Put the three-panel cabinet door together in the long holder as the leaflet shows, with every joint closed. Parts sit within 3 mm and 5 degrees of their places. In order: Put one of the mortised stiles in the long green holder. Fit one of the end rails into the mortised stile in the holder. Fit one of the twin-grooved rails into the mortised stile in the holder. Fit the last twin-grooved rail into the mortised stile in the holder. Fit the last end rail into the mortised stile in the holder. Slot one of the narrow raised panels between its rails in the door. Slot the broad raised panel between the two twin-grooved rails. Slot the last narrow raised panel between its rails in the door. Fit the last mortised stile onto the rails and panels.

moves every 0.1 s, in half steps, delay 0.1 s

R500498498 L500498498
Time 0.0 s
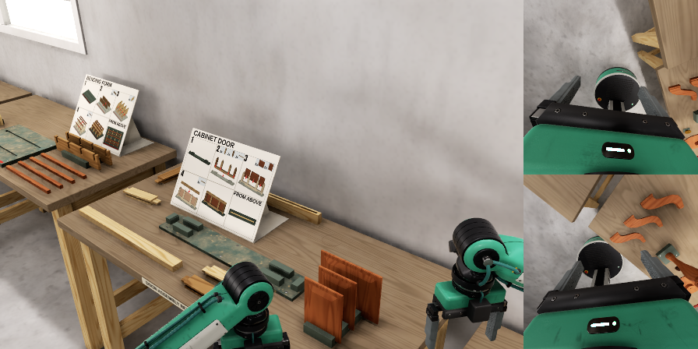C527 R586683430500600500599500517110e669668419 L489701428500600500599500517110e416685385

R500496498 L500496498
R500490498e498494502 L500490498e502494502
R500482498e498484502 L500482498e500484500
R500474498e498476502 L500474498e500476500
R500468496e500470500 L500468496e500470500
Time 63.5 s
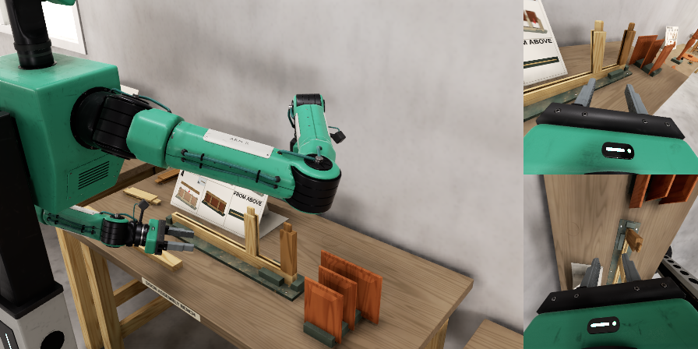C527 R524671565499600500459499409042e509622471 L442711560596526505506500400056e310694610

B516552433
B514548439
B513543445
B511537452
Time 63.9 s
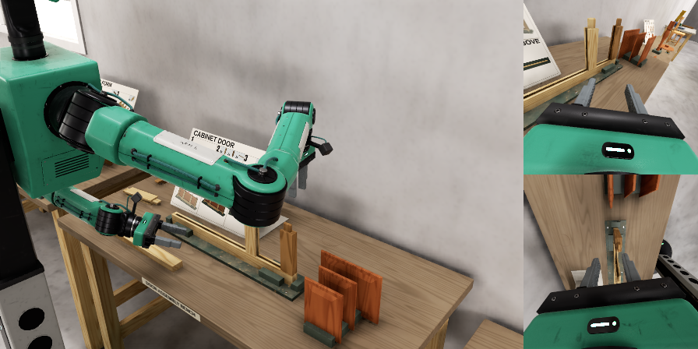C527 R516671552499600500442499419042e485622464 L434711563596526486486500401056e315694637

B509531461
B507524469
B505517478
B502510487
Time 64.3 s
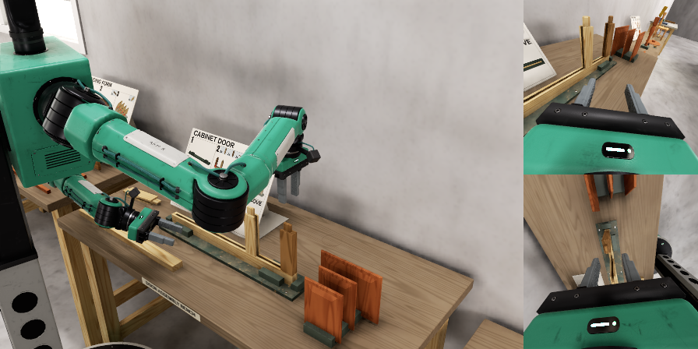C527 R511671547499600500434499425042e474621462 L431711566594526477476500403056e319694648

hold
hold
hold
hold
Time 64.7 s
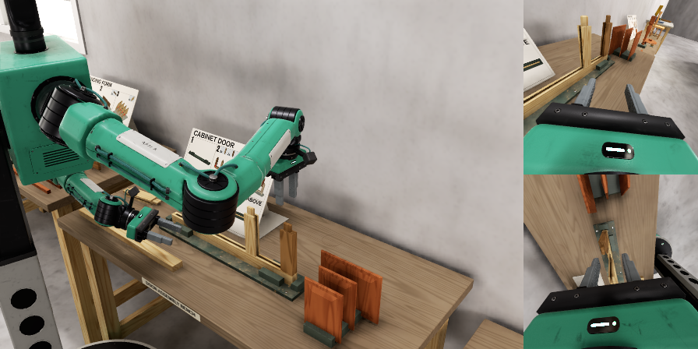C527 R510671545499600500432499427042e470621461 L431711566593526475474500404056e320694651

hold
hold
hold
hold
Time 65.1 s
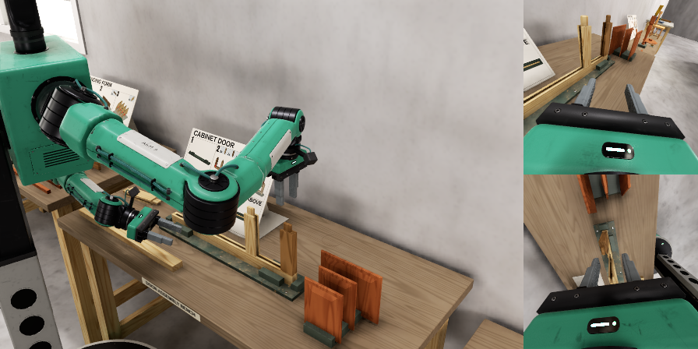C527 R510671545499600500432499427042e471622461 L431711566593526475474500404056e320694651

L489504525505502509505
L477510554508502519500
L469514575511502527497e510470582
L464516582514504532500e519462591
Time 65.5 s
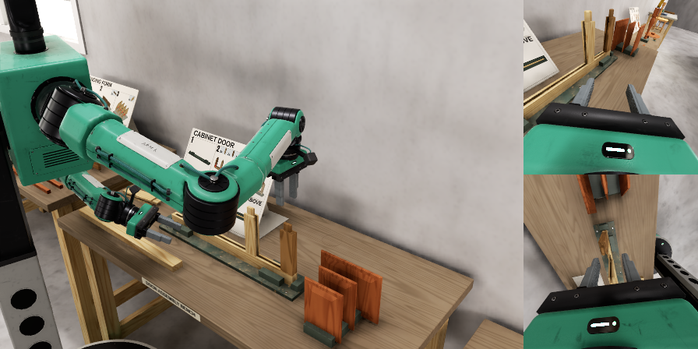C527 R510671545499600500432499427042e471622461 L428712573590536475473501404061e320690662

L464516582516504534500e522458589
L464514578516504534500e523456579
L465512574516504534500
L465512572516504534500
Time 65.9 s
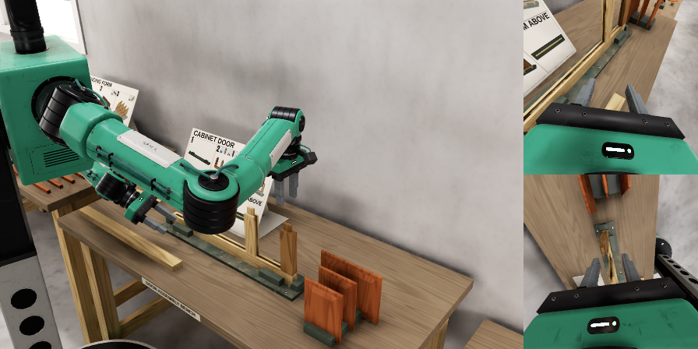C527 R510671545499600500432499427042e471621461 L421716591578559478469505405058e324681680

L465512572516504536500
L465512570518504536500
L468512569518504536500e528458550
L468510567516502534500e529458546
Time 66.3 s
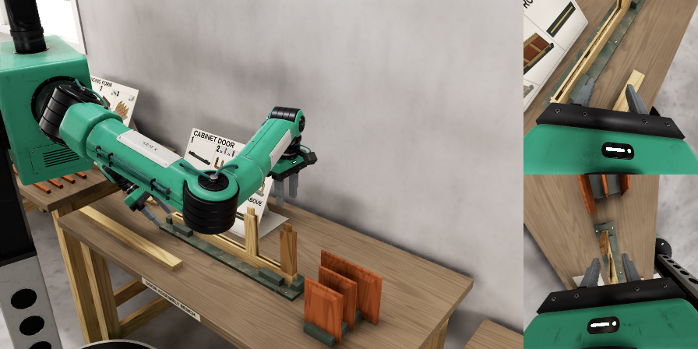C527 R510671545499600500432499427042e471621461 L414718606559579485464509407058e328672691

L468510569516502534500
L466510568516504536500
L466508568516504536500
L468508567516504536500
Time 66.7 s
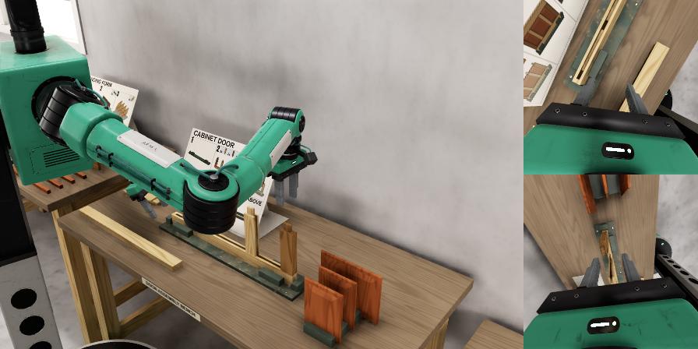C527 R510671545499600500432499427042e471621461 L407721621536593494460510409058e332664699

L468510567516504536500
L470508569518502534500
L470506569518502534500
L468506569516504536500
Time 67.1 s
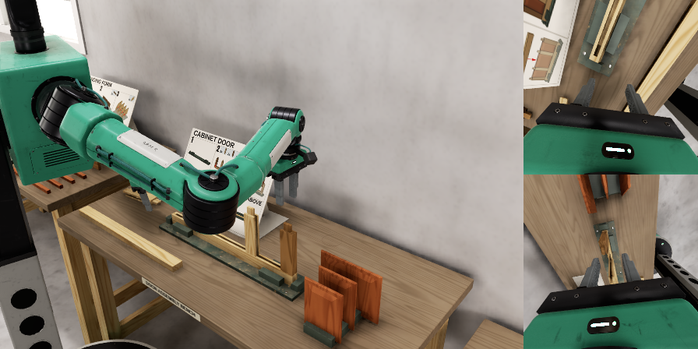C527 R510671545499600500432499427042e471621461 L401722635511599505455510411058e335658703

L468504569516504536500
L466502568516502534500e518476514
L465504570516502534500
L467504575516504534500
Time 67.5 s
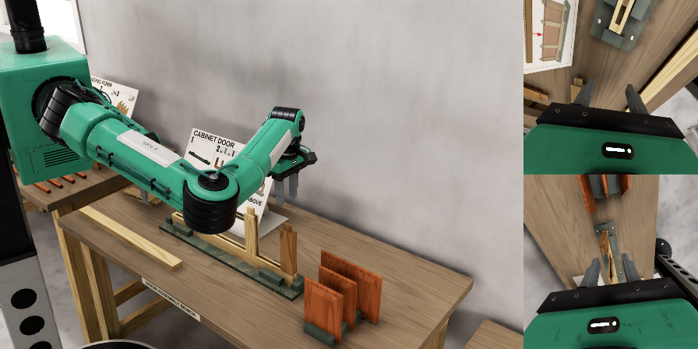C527 R510671545499600500432499427042e471621461 L394723650485598517450507414058e338653707

L469502575516504534500
L467502577518504534500
L464502582518504534500
L460504584516504534500e516472514
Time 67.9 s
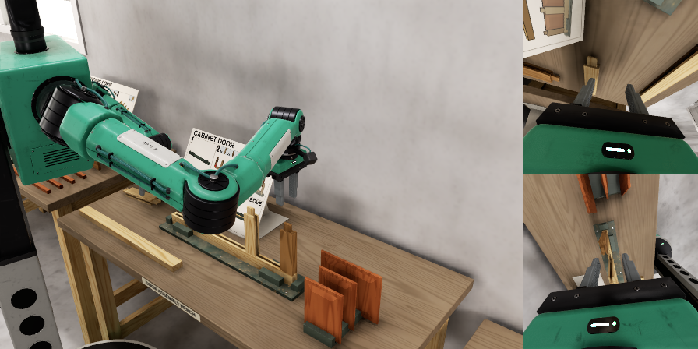C527 R510671545499600500432499427042e470621461 L387724667462588529446505416058e339650709

L460510586516504534500e534456520
L462518580514502532500e544454517
L475526555510502521500e541470507
L489528527505502509500e529492497
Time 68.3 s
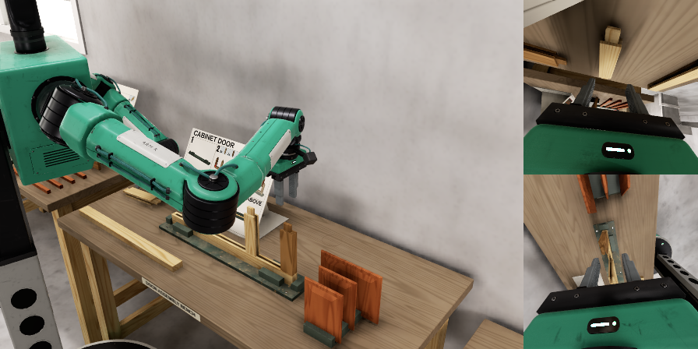C527 R510671545499600500432499427042e470621461 L380727683445574538444501417058e345643712

L497518508
L498506502
L498500500500500500500
hold
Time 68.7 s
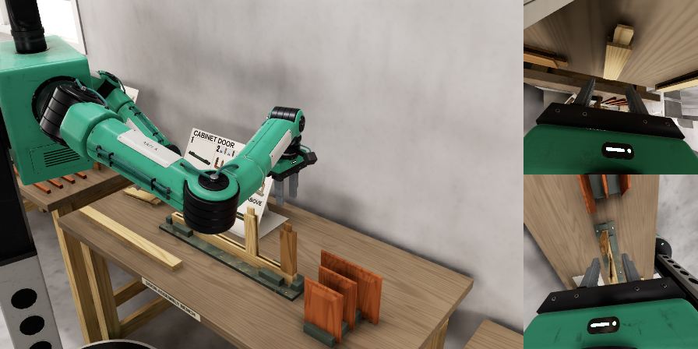C527 R510671545499600500432499427042e470621461 L379731686442571540443500418058e348642711

hold
hold
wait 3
L494520499
L490542499500498500500
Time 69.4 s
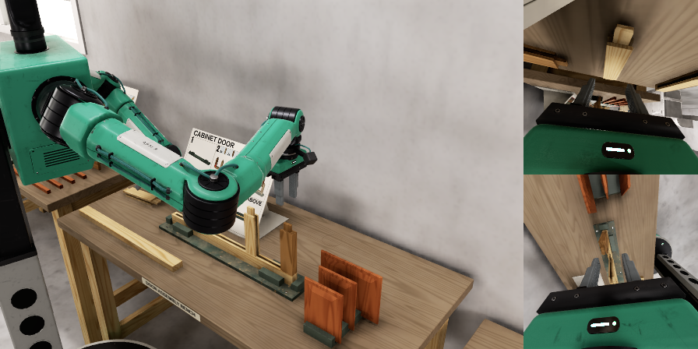C527 R510671545499600500432499427042e470621461 L379732686442571540443500418058e348643711

L492550499
L496546498
L498538500
L498530500
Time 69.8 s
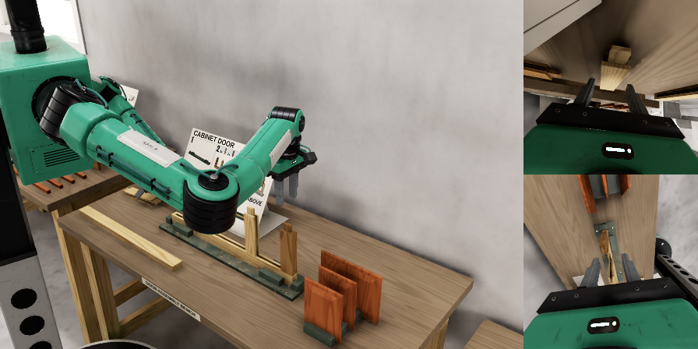C527 R510671545499600500432499427042e470621461 L378742686441571540444500417058e350648708

L498516500
hold
hold
hold
L498500500500500500460
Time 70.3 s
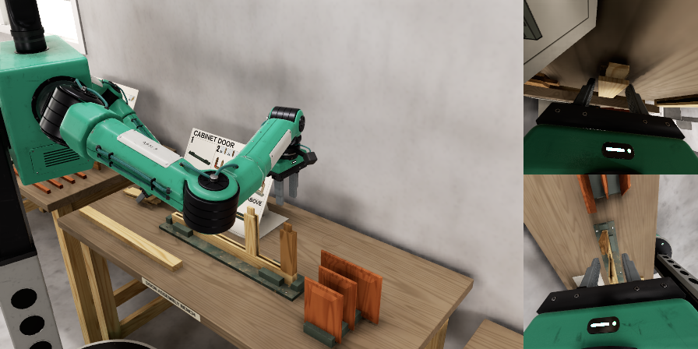C527 R510671545499600500432499427042e470621461 L378745686441571540444500417058e350649707

L498500500500500500460
L498498500500500500460
L498498500500500500490
L498498500500500500490
